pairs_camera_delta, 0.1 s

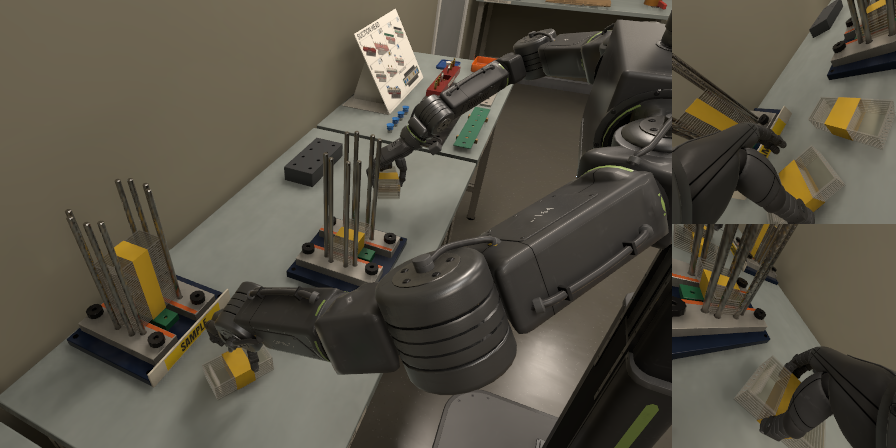R 129 -103 1137, -1 79 61, -100 2 -4, 50, tips 13 8 105, 19 71 105, 5 70 105, -8 35 47, -18 34 43. L -156 205 758, -1 79 61, 57 50 -65, 76, tips 12 5 105, 20 -84 105, 6 -84 105, -9 -33 55, -18 -33 50. Base. Camera 691, 1 -79 -61

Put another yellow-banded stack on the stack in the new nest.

R: position x=-1 y=-32 z=-29 rotation rx=+0.0 ry=+1.3 rz=+0.9 grip=-15 thumb thumb_x=+1 thumb_y=+21 thumb_z=-3 index index_x=-1 index_y=-11 index_z=-1 middle middle_x=+0 middle_y=-12 middle_z=-2 ring ring_x=+0 ring_y=+0 ring_z=+0 little little_x=+0 little_y=+0 little_z=+0 | L: position x=+0 y=+0 z=+0 grip=+1 thumb thumb_x=+0 thumb_y=+1 thumb_z=+0 index index_x=+0 index_y=+0 index_z=+0 middle middle_x=+0 middle_y=+0 middle_z=+0 ring ring_x=+0 ring_y=+0 ring_z=+0 little little_x=+0 little_y=+0 little_z=+0 | base forward=+0 left=+0 turn_left=+0.0
